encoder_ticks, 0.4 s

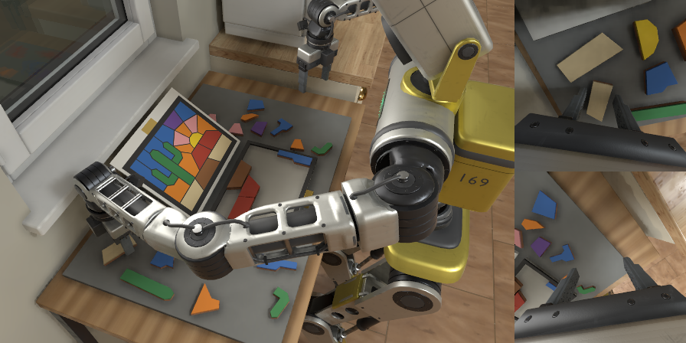R joints 66 87 -69 132 -93 88 -105, 300 -329 136, 0 0 -100, -50 -87 0, 81. L joints 74 28 -82 49 -101 82 -99, 585 267 37, 0 0 -100, -87 49 0, 49. Torso joints 408. Base. Camera 132 637 839, 22 -63 -75, -94 -33 0
2798,3041,1257,3554,990,3050,853,81,2895,2372,1117,2603,904,2976,921,49,408,0,0,2048

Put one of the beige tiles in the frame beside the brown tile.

2798,3041,1257,3553,990,3050,853,81,2887,2365,1115,2590,902,2965,917,49,408,0,0,2048
